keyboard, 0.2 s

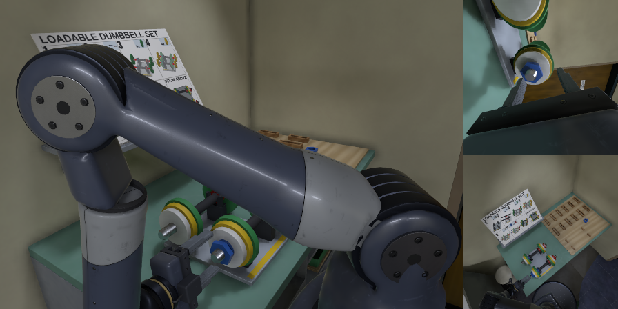R -59 408 512, 55 5 83, -11 -99 13, 66. Base. Camera 517, -1 37 93, 100 3 0

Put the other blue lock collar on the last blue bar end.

> a7 r22 s5 k4 j1
